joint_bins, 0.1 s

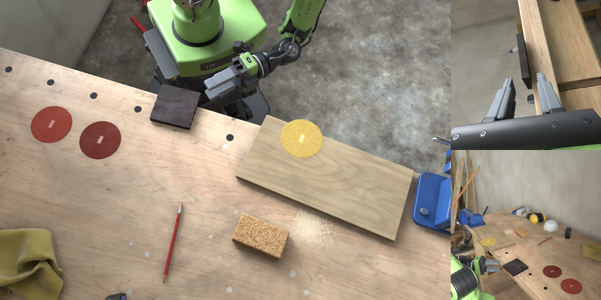R joints -59 65 -15 136 57 40 27, 260 -70 7, 6 -100 0, 1 0 -100, 36. Torso joints 108. Camera 746 -273 923, -33 17 -93, 45 90 0

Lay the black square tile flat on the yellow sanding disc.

129 128 128 129 128 126 129 90 128
